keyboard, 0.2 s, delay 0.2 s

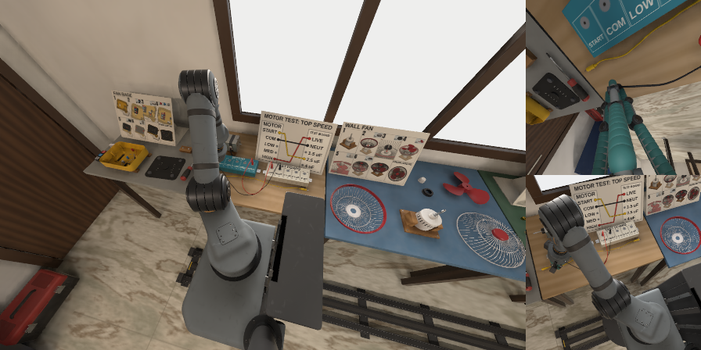R -274 754 579, -32 94 9, 95 32 -1, 15. Base. Head -77 54. Camera 857, 0 81 58, 100 0 0

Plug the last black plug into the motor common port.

> d5 r4 w9 i1 q2 l4 x15
